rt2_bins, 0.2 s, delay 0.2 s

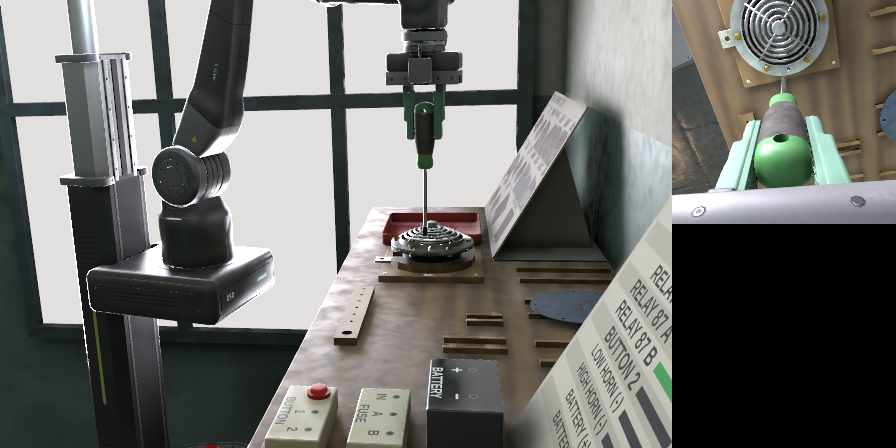R 573 -116 243, -1 0 -100, 100 9 -1, 31. Base. Camera 893 -1253 378, -38 90 -23, 92 38 -4

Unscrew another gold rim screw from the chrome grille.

0 137 135 127 127 127 44 205 128 128 128
